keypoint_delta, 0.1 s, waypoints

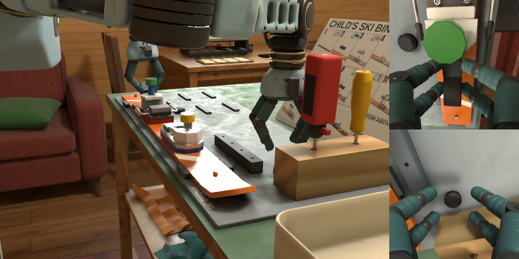R 161 252 735, 0 100 0, 100 0 8, 40, tips 19 -28 131, 19 28 131, -19 28 131, -19 -28 131. L -135 241 1142, 6 100 4, -95 7 -30, 17, tips 19 14 128, 19 -19 131, -19 -18 131, -19 15 129. Base. Camera 1140, 0 30 95, 100 0 0

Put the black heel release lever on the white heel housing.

R500500500505500500496500499t500500500i500500500m500501500r500500500 L500509502514500501487502492t500474486i500544469m500542471r500461472 B500500500
